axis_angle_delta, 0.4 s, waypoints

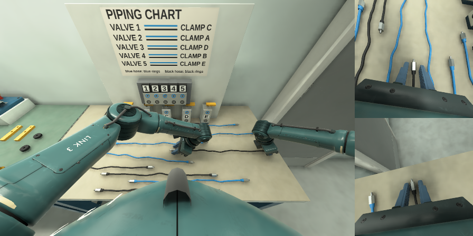R 423 -470 16, 0 -57 -82, -100 2 -1, 23. L 429 14 16, 11 57 -82, 98 -19 0, 28. Base. Head 0 45. Camera 109 1 568, 71 0 -71, 0 -100 0

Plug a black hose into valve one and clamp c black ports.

right position: -0.1 -0.1 -0.7; rotation: 0.83 -0.10 -0.54 0.5; gripper: 0.0
left position: 0.1 0.0 -0.3; rotation: -0.32 0.94 -0.12 0.2; gripper: 0.0
base: 0.0 0.0 0.0
head: 0.0 -0.1
